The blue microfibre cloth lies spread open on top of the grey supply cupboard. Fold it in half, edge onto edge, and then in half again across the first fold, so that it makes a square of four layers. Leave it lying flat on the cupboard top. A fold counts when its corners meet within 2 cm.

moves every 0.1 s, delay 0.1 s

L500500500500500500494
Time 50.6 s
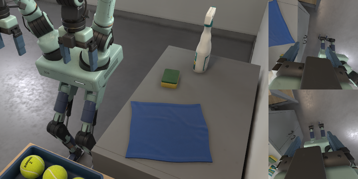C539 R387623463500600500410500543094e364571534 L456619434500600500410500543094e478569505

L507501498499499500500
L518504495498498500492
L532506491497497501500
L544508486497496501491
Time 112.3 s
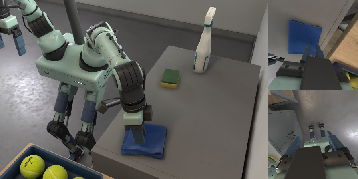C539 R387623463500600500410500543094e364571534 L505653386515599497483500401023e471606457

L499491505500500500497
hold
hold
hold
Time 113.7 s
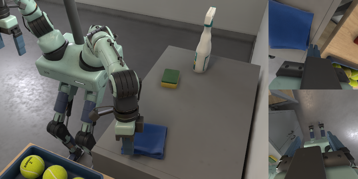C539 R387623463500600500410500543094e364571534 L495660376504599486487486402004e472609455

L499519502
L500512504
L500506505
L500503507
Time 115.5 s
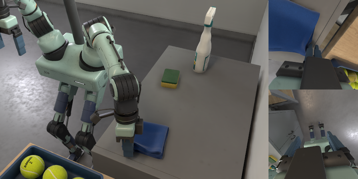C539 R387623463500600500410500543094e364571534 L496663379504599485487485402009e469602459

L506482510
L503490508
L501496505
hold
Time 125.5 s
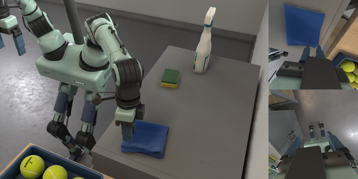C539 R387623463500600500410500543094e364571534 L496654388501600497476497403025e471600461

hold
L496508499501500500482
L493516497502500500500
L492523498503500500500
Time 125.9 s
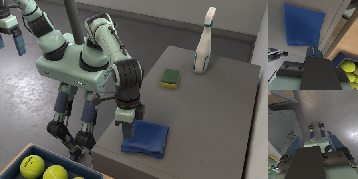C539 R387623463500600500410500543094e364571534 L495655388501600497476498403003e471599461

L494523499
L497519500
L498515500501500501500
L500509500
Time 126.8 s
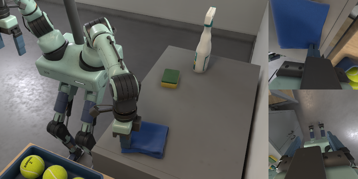C539 R387623463500600500410500543094e364571534 L493664388500600500476500403003e469603459

L508476498498500499500
L518475496497500499500
L531479493495500498500
L539485491493500497500
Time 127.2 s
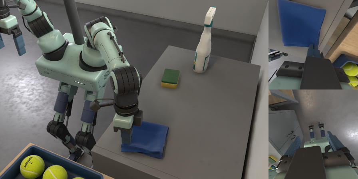C539 R387623463500600500410500543094e364571534 L495658387501600499476499403003e471603459

L544493490492500496500
L544500490491500496500
L540509492493500497500
L532516493495500498500
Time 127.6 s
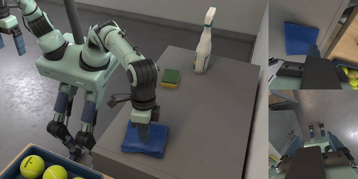C539 R387623463500600500410500543094e364571534 L509654384505599490476492403003e478606458

L520520496
L510521499
L503519500
L501515501
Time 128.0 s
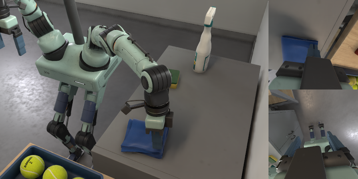C539 R387623463500600500410500543094e364571534 L518660382506599486475488404003e482609458

L501509500
hold
L500502500
L500500501
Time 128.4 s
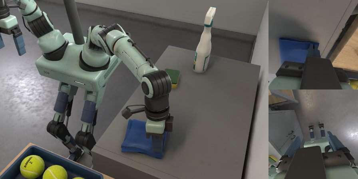C539 R387623463500600500410500543094e364571534 L518664383506599486475488404003e481609458

L500492501
L499482503
L492474509
L483473519501500501500
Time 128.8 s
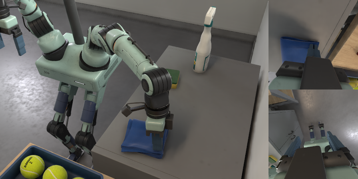C539 R387623463500600500410500543094e364571534 L518661383506599486475488404003e481608458

L473479533504500502500
L467486544508500503500
L464495549510500504500
L465500548510500504500e485464530
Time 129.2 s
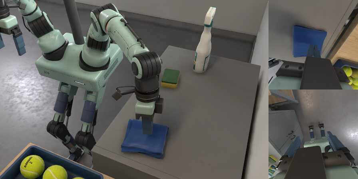C539 R387623463500600500410500543094e364571534 L509654394504599491476492403003e476594466

L468505542508500503500
L474507534506500502500
L483506521
hold
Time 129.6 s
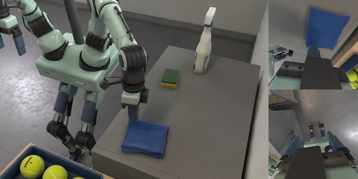C539 R387623463500600500410500543094e364571534 L498655408501600499476500403003e472582476

L498501503
hold
hold
L500486500
L499471501500500500525
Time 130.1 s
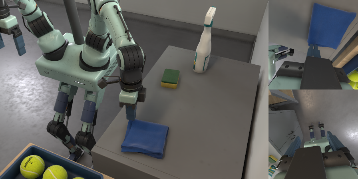C539 R387623463500600500410500543094e364571534 L497656410501600500476500403003e472581478

L498454505
L496447512500500500540
L493445521500501501525
L490448528500500501525
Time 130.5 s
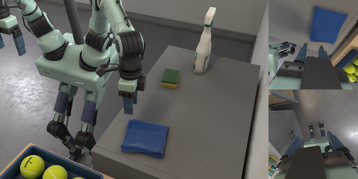C539 R387623463500600500410500543094e364571534 L497643411501600500476500403045e473578482

L490458532
L491469530500500500500
L495482521
hold
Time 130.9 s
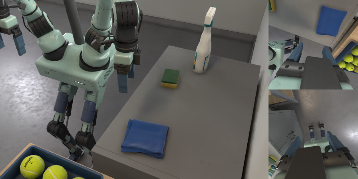C539 R387623463500600500410500543094e364571534 L493627422500600499476499403070e479572495

hold
hold
hold
hold
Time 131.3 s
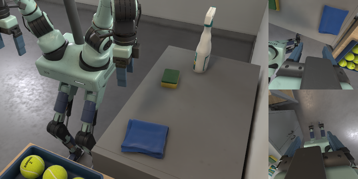C539 R387623463500600500410500543094e364571534 L493625424500600500475500403070e480572498

hold
hold
hold
hold
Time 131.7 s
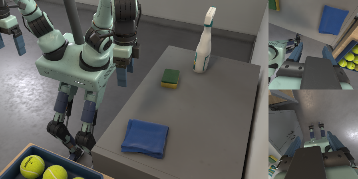C539 R387623463500600500410500543094e364571534 L493625424500600500475500403070e480572498

hold
hold
hold
hold
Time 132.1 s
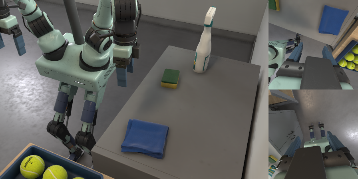C539 R387623463500600500410500543094e364571534 L493625424500600500475500403070e480572498

done
